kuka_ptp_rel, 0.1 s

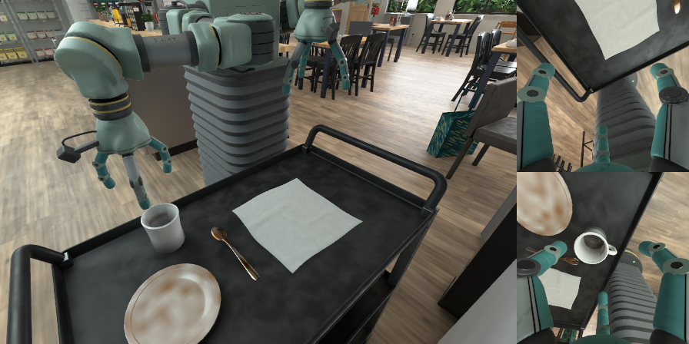R joints 90 -4 90 104 55 110 -124, 393 -501 975, 0 0 -100, -98 20 0, 115, tips 0 -66 146, 57 33 147, -57 33 147. L joints 108 3 -89 87 -109 113 -42, 448 -71 1110, 0 0 -100, 0 -100 0, 142, tips 0 82 147, 71 -41 147, -71 -41 147. Torso joints 392. Camera 862 -554 1279, -65 49 -57, 62 79 -2

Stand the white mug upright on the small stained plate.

R: PTP_REL {A1 -0.53, A2 -0.43, A3 0.18, A4 -0.37, A5 1.23, A6 -0.42, A7 -0.65}
R: GRIP(115.3)
